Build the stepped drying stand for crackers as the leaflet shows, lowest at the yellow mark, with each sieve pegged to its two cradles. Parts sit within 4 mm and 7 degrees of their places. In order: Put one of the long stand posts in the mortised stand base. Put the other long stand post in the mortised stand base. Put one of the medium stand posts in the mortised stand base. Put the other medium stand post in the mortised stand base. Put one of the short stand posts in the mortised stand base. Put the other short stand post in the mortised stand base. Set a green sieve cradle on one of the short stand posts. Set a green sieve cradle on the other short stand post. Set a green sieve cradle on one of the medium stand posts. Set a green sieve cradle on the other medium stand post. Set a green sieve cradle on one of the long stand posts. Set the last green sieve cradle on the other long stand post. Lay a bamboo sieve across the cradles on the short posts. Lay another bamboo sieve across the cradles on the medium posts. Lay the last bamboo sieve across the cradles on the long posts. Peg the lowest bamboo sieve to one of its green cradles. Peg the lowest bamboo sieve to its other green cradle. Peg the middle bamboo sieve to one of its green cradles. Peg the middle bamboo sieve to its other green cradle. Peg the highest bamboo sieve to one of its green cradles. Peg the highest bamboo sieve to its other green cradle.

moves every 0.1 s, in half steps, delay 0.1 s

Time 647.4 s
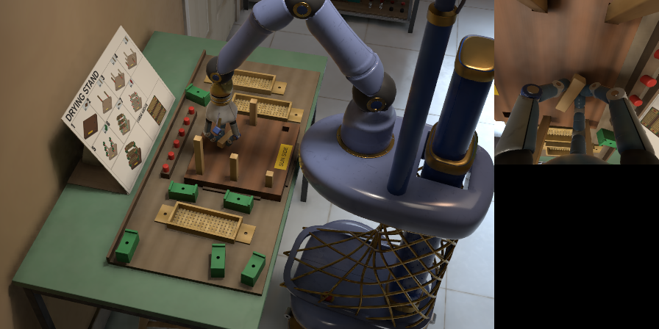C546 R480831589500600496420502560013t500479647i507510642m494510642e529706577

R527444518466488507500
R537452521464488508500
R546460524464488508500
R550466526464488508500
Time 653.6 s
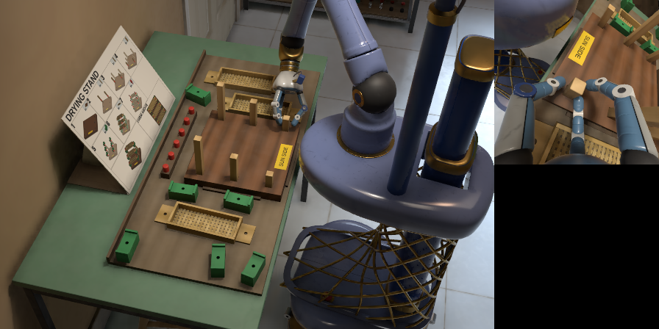C546 R526835609490562422402507518032t500472646i519513645m483513644e547720631

R500498503i503500501m492500502
R502480516512500496500m491500503
R504460527525498497500m491501502
R502436523523490505500m498501500
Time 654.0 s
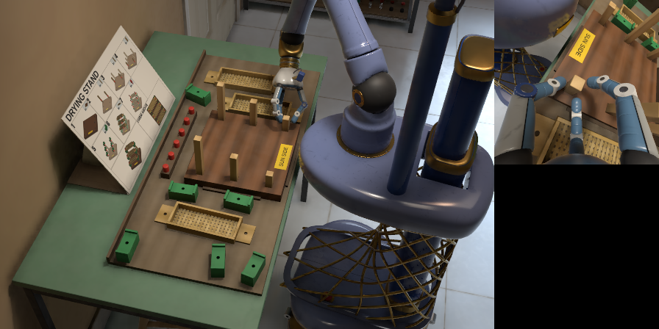C546 R526832612491568427402507518038t500473646i523513646m476513647e548717628

R496422512519482513500t500497500i503502500m499502499
R487422489519478516500t500491500i508505500m495504499
R479430463517476517500m494504500
R471444445517476517500t500494500
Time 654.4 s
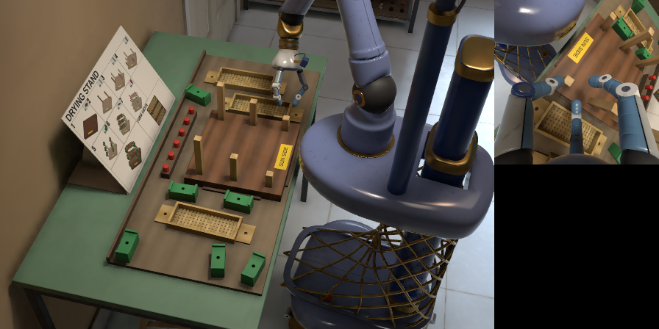C546 R524816613492578438400495505048t500468647i527516646m472516646e555703613

R467460433518474514500
R466472424518474514500
R464480422516474516500
R466486421518472514500
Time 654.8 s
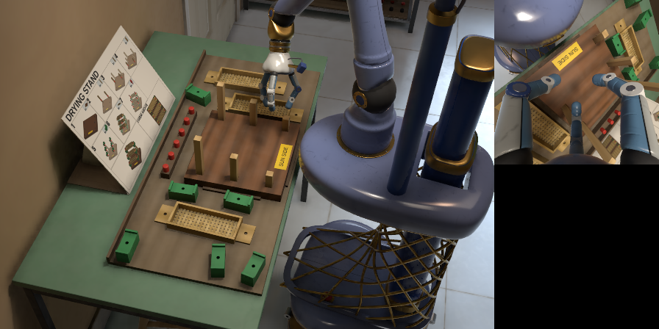C546 R517808598494585448403484484056t500464647i531518646m469518646e561695595

R466490421516472513500
R467492418516472513500
R468492420515472511500
R468494420517472510500
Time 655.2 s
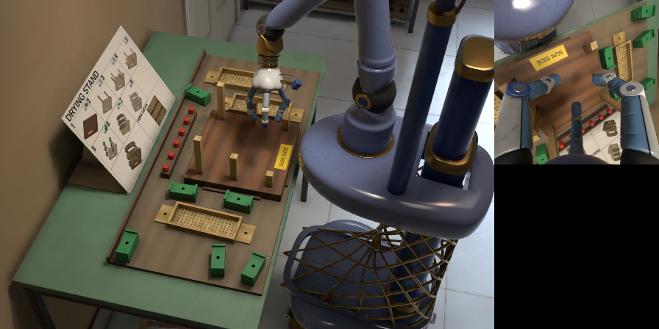C546 R509806580496591459410479461056t500464647i531518646m469518647e565692584

R466496421517472510500
R465498419516472508500
R465502419516472508500
R465510419516470508500
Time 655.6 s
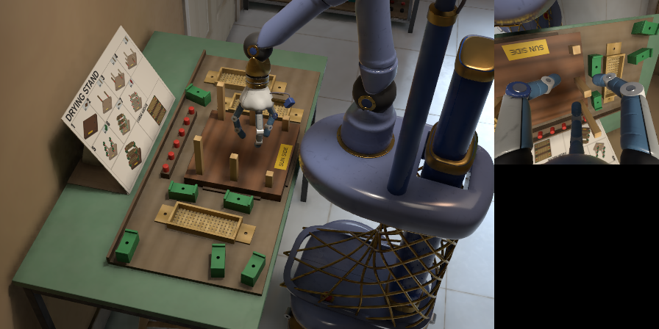C546 R501806563498596472423481439056t500464647i531518646m469518647e565691578

R467520423515470507500
R469532429516470506500
R473544434516470506500
R477558443515470504500
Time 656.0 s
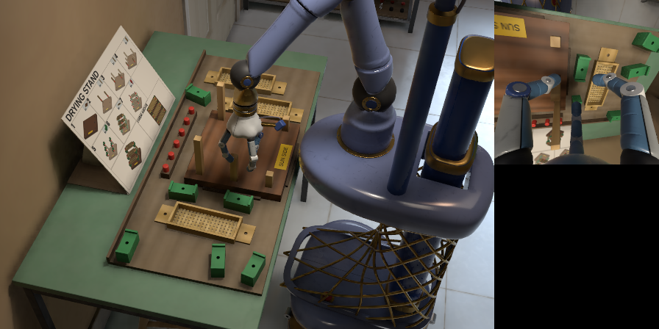C546 R494812546500599484440487421056t500464647i531518646m469518647e554694577

R482570457517470503500
R486572470516472501500
R493568483513474501500
R497556492510480500500
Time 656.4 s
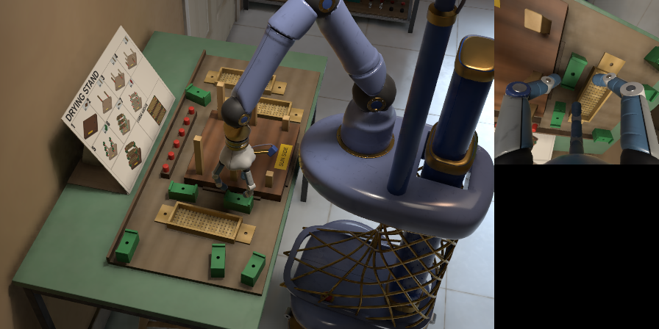C546 R491827538501600496460497409056t500464647i531518646m469518647e537701571

R499540498508488501500
R498522501504494502500
hold
hold
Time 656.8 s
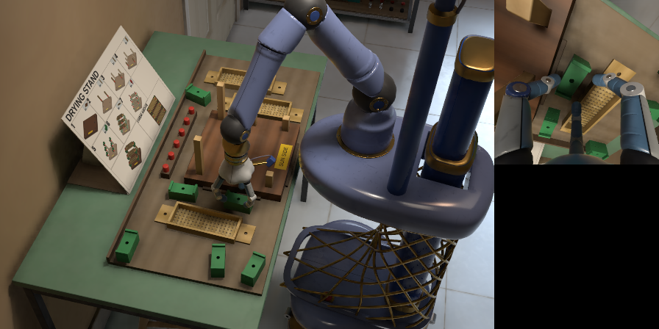C546 R490834537501600500468501405056t500464647i531518646m469518647e529706567

R501500502
R501500502
hold
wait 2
R500514500
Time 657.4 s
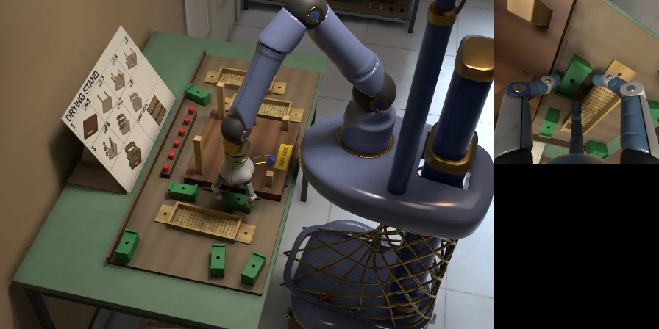C546 R490834537501600500468501405056t500464647i531518646m469518647e530706567

R500526500
R499528498
R500526500t500503500i498499500m502499500
R500520500t500508500i493496500m507496500
